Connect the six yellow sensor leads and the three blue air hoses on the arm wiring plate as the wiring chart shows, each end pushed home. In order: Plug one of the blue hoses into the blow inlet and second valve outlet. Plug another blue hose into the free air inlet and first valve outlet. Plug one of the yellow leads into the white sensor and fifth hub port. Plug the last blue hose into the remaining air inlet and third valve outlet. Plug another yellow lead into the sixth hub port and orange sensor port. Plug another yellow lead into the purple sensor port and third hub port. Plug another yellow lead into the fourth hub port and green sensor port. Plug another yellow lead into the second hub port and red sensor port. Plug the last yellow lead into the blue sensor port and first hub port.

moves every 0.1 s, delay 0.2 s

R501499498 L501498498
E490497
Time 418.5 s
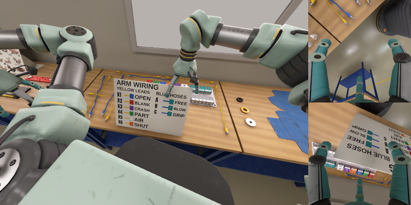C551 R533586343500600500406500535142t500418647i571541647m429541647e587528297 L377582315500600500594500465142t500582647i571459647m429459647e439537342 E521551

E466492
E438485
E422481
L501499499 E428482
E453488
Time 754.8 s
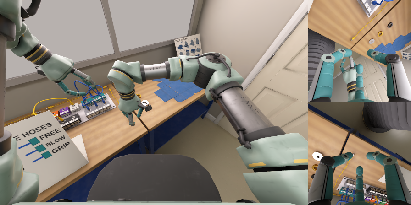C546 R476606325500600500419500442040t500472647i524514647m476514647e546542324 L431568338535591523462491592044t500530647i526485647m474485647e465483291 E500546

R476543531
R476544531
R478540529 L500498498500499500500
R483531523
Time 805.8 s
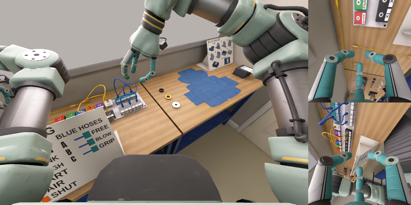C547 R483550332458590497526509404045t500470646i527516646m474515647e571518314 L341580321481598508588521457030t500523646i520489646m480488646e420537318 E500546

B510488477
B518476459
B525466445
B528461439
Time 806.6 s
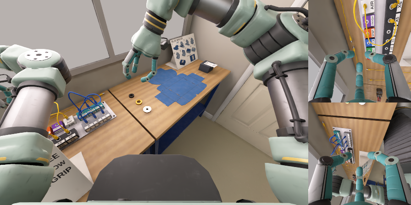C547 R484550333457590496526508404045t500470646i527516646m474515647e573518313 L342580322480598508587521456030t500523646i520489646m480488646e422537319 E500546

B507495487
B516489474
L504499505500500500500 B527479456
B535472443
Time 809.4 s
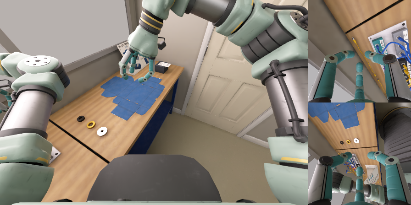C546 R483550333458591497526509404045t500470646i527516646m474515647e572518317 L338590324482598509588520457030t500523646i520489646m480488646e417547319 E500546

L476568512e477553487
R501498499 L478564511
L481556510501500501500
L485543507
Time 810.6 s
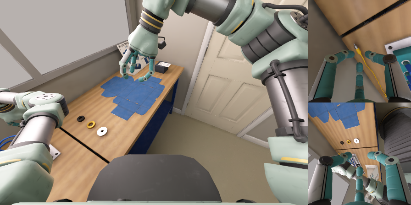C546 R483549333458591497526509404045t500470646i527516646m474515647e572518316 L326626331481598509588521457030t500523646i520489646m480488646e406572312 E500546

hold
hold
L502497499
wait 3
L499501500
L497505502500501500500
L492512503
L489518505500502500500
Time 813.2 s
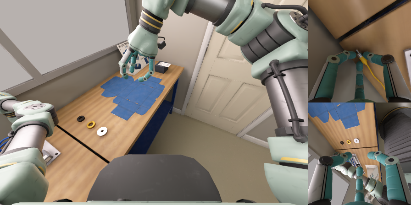C546 R483549333459591497526509404045t500470646i527516646m474515647e572518316 L320640334482598510586520454013t500517645i511493644m488493644e397578304 E500546

Lt500484492i484511489m516511490
Lt500484492
Lt500486493i490510492m509510493
Lt500485493i488511491m511511491
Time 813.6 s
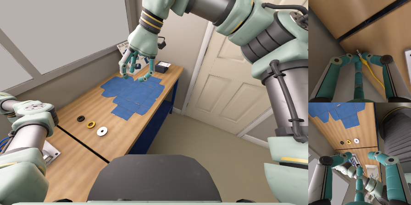C546 R483549333458591497526509404045t500470646i527516646m474515647e572518316 L320640334482598510586521454006t500515644i506493642m495493642e397578304 E500546

Lt500485492i487512490m513512490
L501499498t500484491i486512489
Lt500484492
hold
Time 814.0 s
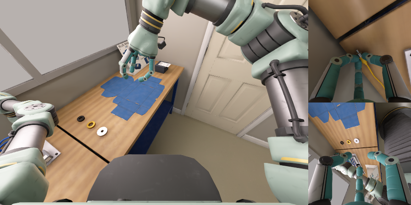C546 R483549333458591497526509404045t500470646i527516646m474515647e572518316 L320640334482598510586521454006t500515644i505493642m495493642e397578304 E500546

hold
L502498498
L504498497
L506497496499500499500
L510496494498500497500
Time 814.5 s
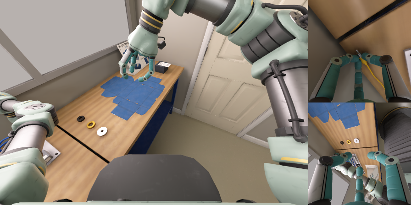C546 R483549333459591497526509404045t500470646i527516646m474515647e572518316 L320640334482598510586521454006t500514644i505492643m495492642e397578305 E500546

L515496492497500495500
L518496490497500494500
L521497489496500493500
L522498487496500492500
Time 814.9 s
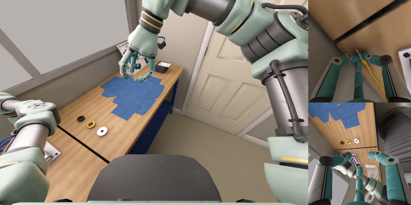C546 R483549333459591497526509404045t500470646i527516646m474515647e572518316 L324639332487599507587515453006t500514644i505492643m495492642e399578306 E500546

L522499487496500492500
L522499488496500492500
L520499489496500493500
L517498491497500494500
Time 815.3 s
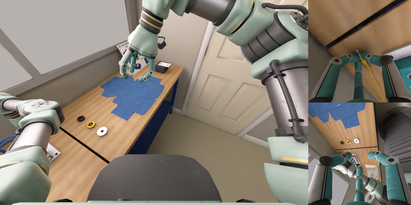C546 R483549333459591497526509404045t500470646i527516646m474515647e572518316 L331640328495600503588506453006t500514644i505492643m495492642e401578308 E500546

L513498492498500496500t500488494i489510492m510510492
Lt500496498i496503497m504503497
L505498497499500498500t500501500i501500500m499500500
L503498498t500502500i502499500m498499500
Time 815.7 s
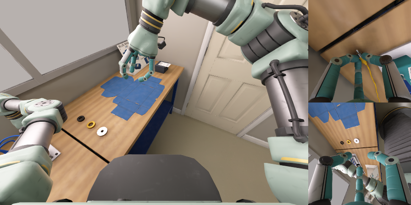C546 R483549333458591497526509404045t500470646i527516646m474515647e572518316 L334639326499600500588501453006t500514644i506492643m494492643e403577309 E500546

Lt500504500i503498500m497498500
Lt500505500i503498500m497498500
Lt500507501i509496502m491497502
L501499499t500506502i510497503m490497503
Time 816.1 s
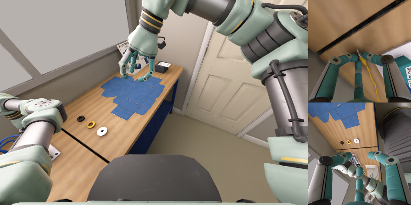C546 R483549333459591497526509404045t500470646i527516646m474515647e572518316 L335640326500600500588500453015t500519645i509490643m491490643e403577309 E500546

L501500499i509498503m490498503
L501502498t500502501i506499502
L501502498t500497500i499502501m500502501
L501502498t500495500i497503500
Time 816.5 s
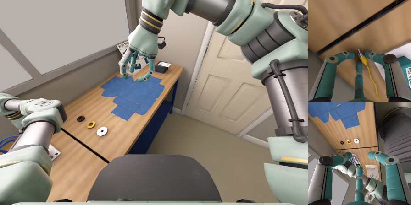C546 R483549333458591497526509404045t500470646i527516646m474515647e572518316 L335640326500600500588500453030t500524646i519488646m481488646e403577308 E500546

L501501499m503502500
Lt500496500i496503500m504502500
Lt500496500
Lt500495500i497502500m503502500
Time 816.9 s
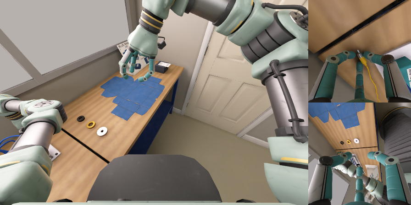C546 R483549333458591497526509404045t500470646i527516646m474515647e572518317 L334641326500600500588500453021t500519647i515491646m483490646e402578308 E500546

Lt500501500i496502500m504503500
Lt500501500i500501500
L501502499i501500500m504503500
Lm505503500
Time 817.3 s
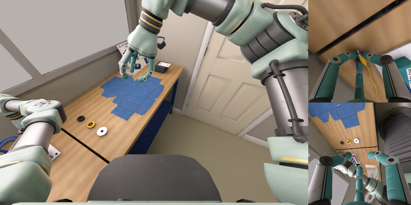C546 R483549333458591497526509404045t500470646i527516646m474515647e571518317 L334640326500600500588500453019t500519647i514492647m485491647e402578308 E500546

hold
Lm505503500
L503501499m505504500
L503497499m505504500
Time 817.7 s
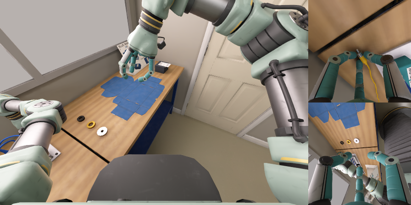C546 R483549333458591497526509404045t500470646i527516646m474515647e572518317 L334640326500600499588500453018t500520647i515491647m488492647e402578308 E500546

L502492498m506504499
L501483497m506505499
L499473494t500490496i489506495m511508493
L499466493t500481491i479512487m519513485
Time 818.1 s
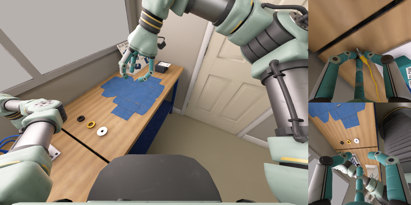C546 R483549333459591497526509404045t500470646i527516646m474515647e572518316 L334639326500600499588500453015t500520647i515491647m493494648e403577308 E500546

L499465492t500477488i474515482m524515479
L499470494i478512484
L499477495t500503503i502497503m498497503
Lt500501503i501498503
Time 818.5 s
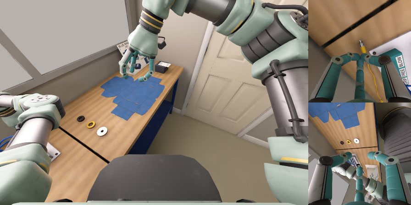C546 R483549333458591497526509404045t500470646i527516646m474515647e572518316 L333629324500600500588500453000t500511644i508497643m498501643e403571310 E500546

L500492497i500499503
Lt500496501i497501501m500499501
Lt500495500i495502500
Lt500494499i494503499
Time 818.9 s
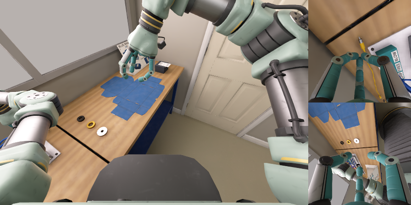C546 R483549333459591497526509404045t500470646i527516646m474515647e572518316 L333626323500600500588500453002t500511647i509495647m496497647e402569310 E500546

Lt500494499m502501499
Lt500495498i494504497m506504497
Lt500499498i497502497m503502498
Lt500507499i504497498m494497499
Lt500513499i511493499m486492499
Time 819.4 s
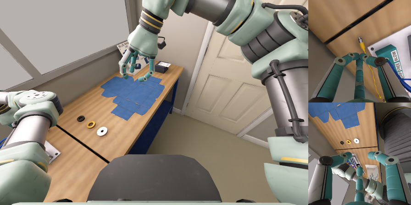C546 R483549333458591497526509404045t500470646i527516646m474515647e572518316 L333626323500600500588500453000t500509647i508496648m495497647e402569311 E500546

Lt500513500i512493500m485491500
hold
hold
Lm498499500
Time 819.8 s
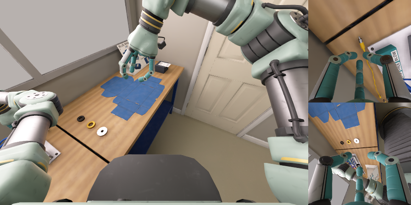C546 R483549333458591497526509404045t500470646i527516646m474515647e572518316 L333626323500600500588500453027t500522647i519490647m482489646e402569311 E500546

hold
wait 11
L503499501
L504500504
L506502506
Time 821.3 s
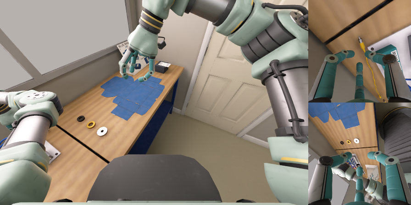C546 R483549333458591497526509404045t500470646i527516646m474515647e572518316 L333626323500600500588500453031t500523647i520489647m480488646e402569311 E500546

L506502507
L505501505
hold
hold
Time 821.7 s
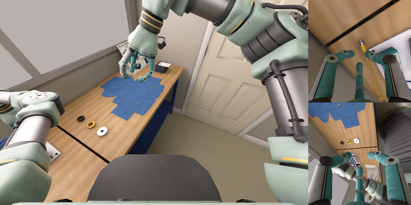C546 R483549333458591497526509404045t500470646i527516646m474515647e572518316 L335628326500600500588500453031t500523647i520489647m480488646e403570311 E500546

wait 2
L502502499501502500500t500505500i504497500m496498500
L503506499501504500500
L505514498500508500500
L507519498500510501500t500501500
